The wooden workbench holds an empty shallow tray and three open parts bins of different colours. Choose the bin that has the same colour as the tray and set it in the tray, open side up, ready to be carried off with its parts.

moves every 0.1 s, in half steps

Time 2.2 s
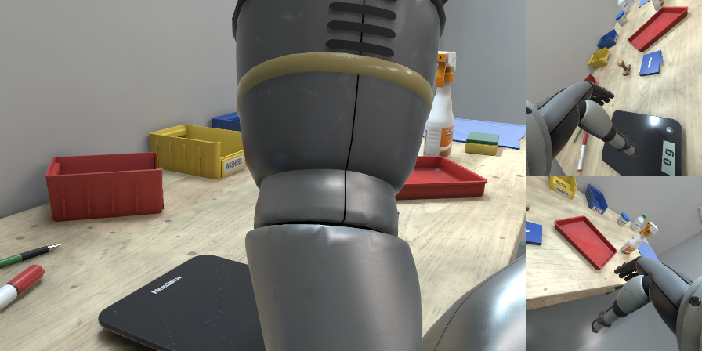C516 R604524423500600500475500597080t513490603i518589604m503589605r489590602l476588586e680494436 L508524364500600500525500403080t513510603i518411604m503410605r489410602l476412586e513545298

hold
L493500507t500497501i500503501m500504500r500504500l500503501
L482502519502500501500t500493501i500507501m500507500r500507500l500505503e498482489
L464504536503502502500t500490501i500510501m500510500r500510500l500507504e495474489
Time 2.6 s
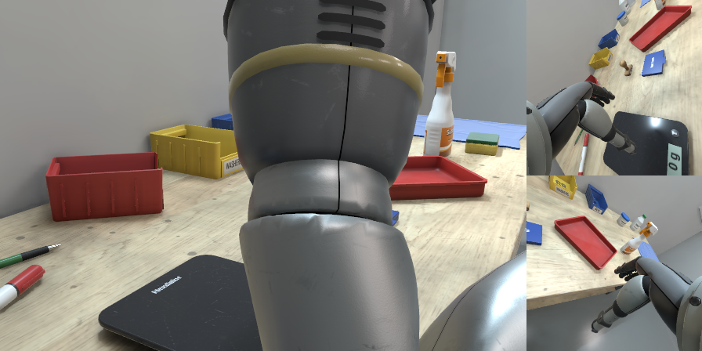C516 R604524423500600500475500597080t513490603i518589604m503589605r489590602l476588586e680494436 L506524367499600501525501403077t513506605i518416606m503416605r490415602l476415588e513543297

L451504551505504503500t500489500i500511500m500511500r500511500l500506503e489472502
L437506563507506505500t500489500i500510500m500511500r500511500l500506503
L429508572507506505500t500489500i500510500m500511500r500511500l500507502
L426508575510506507500t500493500i500503500m500502500r500506500l500508502
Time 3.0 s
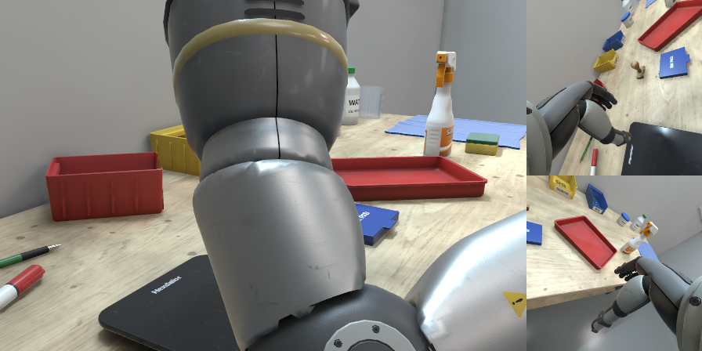C516 R604524423500600500475500597080t513490603i518589604m503589605r489590602l476588586e680494436 L494525379497600504521505402053t513494605i518428606m503428605r490427602l476423591e510537299

L426506575511508508500t501478497i500511499m500506499r500505500l500507501
L426506575513508507500t500499500i500501500m500502500r500501500l500503500
L425506577513508507500t500494500i500504500m500504500r500501500l500502500
L426508575513510507500t499508501i500498500
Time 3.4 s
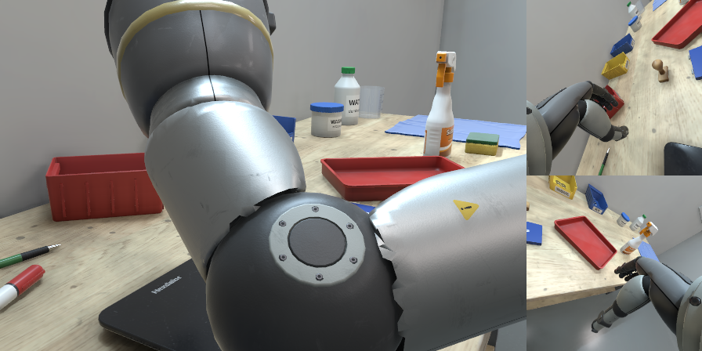C516 R604524423500600500475500597080t513490603i518589604m503589605r489590602l476588586e680494436 L476527398493599513514514402038t513484604i518433605m503432605r490431602l477430592e505528306

L426506575513508507500m500501500r500501500
L426506575513508507500t500505500
L425508577513508507500
L425512577511506505500
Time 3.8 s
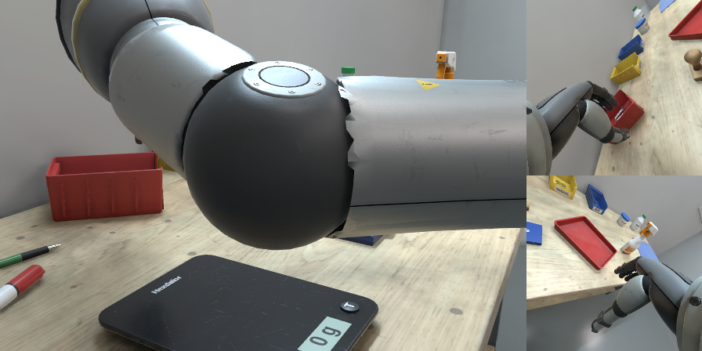C516 R604524423500600500475500597080t513490603i518589604m503589605r489590602l476588586e680494436 L460529414490597522507522403043t513489605i518433605m503433605r490432602l477430592e502514315

L425516574509506504500
L432522567507504505500e499444590
L443532560505502503500e504474591
L461536544
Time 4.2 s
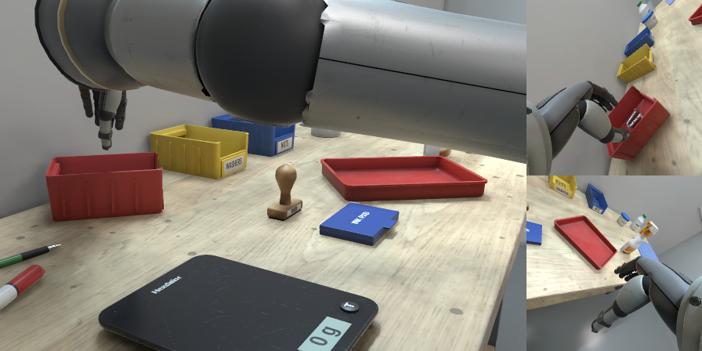C516 R604524424500600500475500597080t513490603i518589604m503589605r489590602l476588586e680494437 L447535428489596525504526403044t513489604i518433605m503433605r490432602l477430592e501502334

L481530523
L491520506
L497512505502500501500
hold
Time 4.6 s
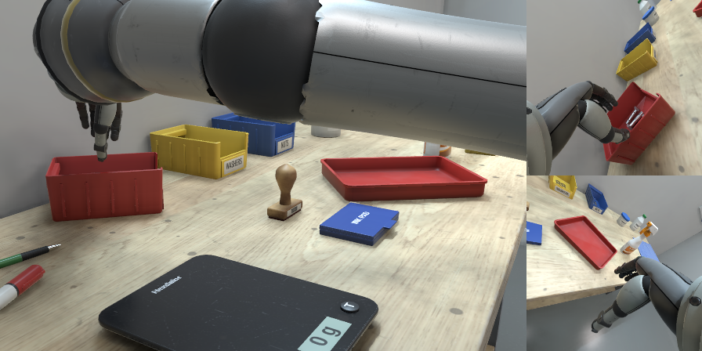C516 R604524423500600500475500597080t513490603i518589604m503589605r489590602l476588586e680494436 L445539430489596526504527404044t513489604i518433605m503433605r490432602l477430592e501502340

hold
L501498498
hold
L500504500t500498500i500502500m500502500r500502500l500502500
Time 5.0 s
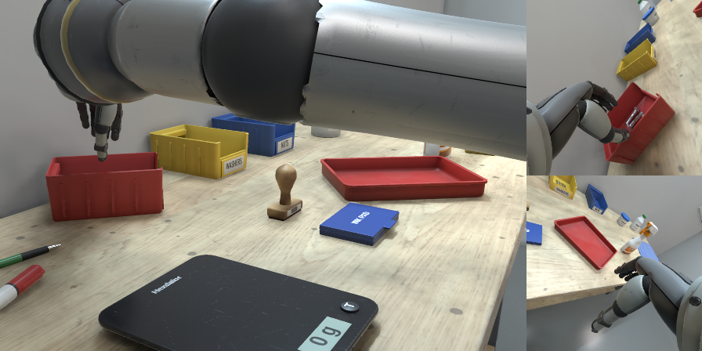C516 R604524423500600500475500597080t513490603i518589604m503589605r489590602l476588586e680494436 L445538430488596527504527404044t513489604i518433605m503433605r490432602l477430592e501502339

L500514500t500495500i500505500m500505500r500505500l500504500
L498528499t500495500r500505500l500504500
L498546499t500495500i500505500m500505500r500505500l500504500
L500558497t500496500i500505500m500505500r500505500l500505500
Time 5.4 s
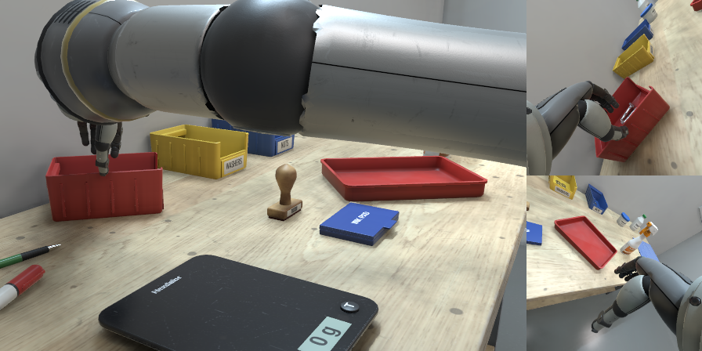C516 R604524423500600500475500597080t513490603i518589604m503589605r489590602l476588586e680494436 L445546430489596527504527404033t513484605i518438605m504438605r490438602l477435592e501504339

L500556497t500496500i500505500m500505500r500505500
L498546499t500496500i500505500m500505500r500505500l500505500
L498534499t500496500i500505500m500505500r500505500l500505500
L498524499t500496500i500505500m500505500r500505500l500505500
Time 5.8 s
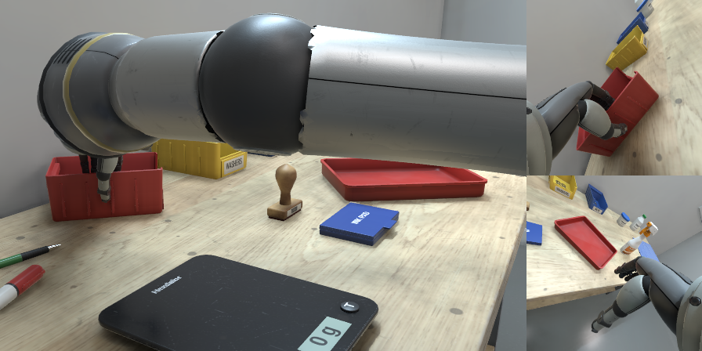C516 R604524423500600500475500597080t513490603i518589604m503589605r489590602l476588586e680494436 L445555430489596527504527404022t513479605i518445605m504445605r490444602l477441592e501508340

L498512499t500495500i500505500m500505500r500505500l500505500
Lt500495500i500505500m500505500r500505500l500506500
Lt500495500i500505500m500505500r500505500l500506500
Lt500495500i500505500m500505500r500505500l500506500
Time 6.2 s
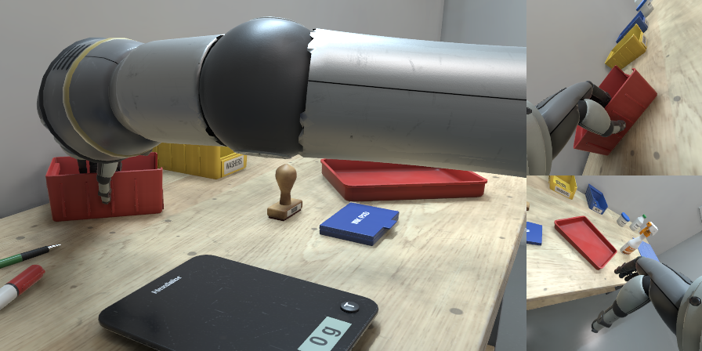C516 R604523423500600500475500597080t513490603i518589604m503589605r489590602l476588586e680494436 L444556429489596527504527404010t513474605i518451605m504451605r490450602l477448592e501509340

Lt500495500i500505500m500505500r500505500l500506500
Lt500495500i500505500m500505500r500505500l500506500
Lt500495500i500505500m500505500r500505500l500505500
Lt500498500i500502500m500500499r500505500l500505500
